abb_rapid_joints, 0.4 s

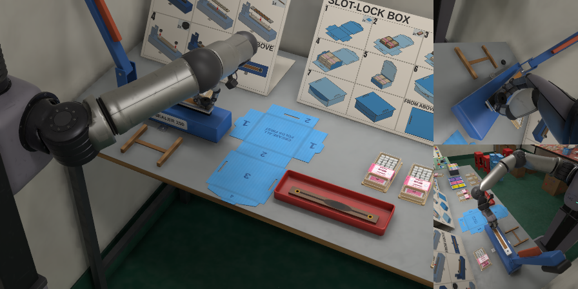R joints 106 35 42 63 -18 -67 -104, 543 -170 98, 0 0 -100, -19 98 0, 18, tips 12 24 104, 20 55 105, 5 55 104, -8 35 48. Torso joints 771. Camera -685 -938 1239, 64 38 -67, 49 -87 -3
MoveAbsJ [106.0,35.3,42.1,62.9,-17.7,-67.3,-103.6], vmax, fine, tool0;
g_MoveTo 18.2;
Set_thumb [11.9,24.1,103.8];
Set_index [20.4,55.0,105.2];
Set_middle [5.0,54.9,104.4];
Set_ring [-8.5,35.2,47.8];
Set_torso [771.5];

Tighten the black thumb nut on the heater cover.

MoveAbsJ [123.8,40.3,24.0,92.0,-15.7,-23.1,-62.4], vmax, fine, tool0;
g_MoveTo 3.1;
Set_thumb [14.9,43.7,97.3];
Set_index [18.5,44.1,101.3];
Set_middle [5.0,47.0,101.5];
Set_ring [-8.5,36.0,46.4];
